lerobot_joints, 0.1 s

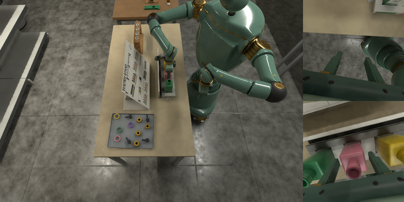R joints 93 29 -93 109 -130 104 -97, 435 -90 106, 0 0 -100, -58 -81 0, 72. L joints 117 48 -105 120 130 -100 55, 421 198 191, 1 0 -100, -71 -70 -1, 56. Torso joints 306. Base. Camera 929 443 1071, -24 -38 -89, -81 58 -3
{"right_j1.pos": 92.7, "right_j2.pos": 29.3, "right_j3.pos": -92.5, "right_j4.pos": 109.5, "right_j5.pos": -129.6, "right_j6.pos": 104.5, "right_j7.pos": -96.8, "right_grip.pos": 66, "left_j1.pos": 116.9, "left_j2.pos": 48.3, "left_j3.pos": -105.2, "left_j4.pos": 120.1, "left_j5.pos": 130.2, "left_j6.pos": -99.7, "left_j7.pos": 54.8, "left_grip.pos": 51, "t1.pos": 305.7, "forward.pos": 0.0, "left.pos": 0.0, "turn_left.pos": 0.0}

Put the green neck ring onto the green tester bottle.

{"right_j1.pos": 97.8, "right_j2.pos": 29.9, "right_j3.pos": -90.7, "right_j4.pos": 110.5, "right_j5.pos": -125.7, "right_j6.pos": 108.2, "right_j7.pos": -98.4, "right_grip.pos": 69, "left_j1.pos": 116.9, "left_j2.pos": 48.3, "left_j3.pos": -105.2, "left_j4.pos": 120.2, "left_j5.pos": 130.2, "left_j6.pos": -99.7, "left_j7.pos": 54.8, "left_grip.pos": 51, "t1.pos": 305.8, "forward.pos": 0.0, "left.pos": 0.0, "turn_left.pos": 0.0}
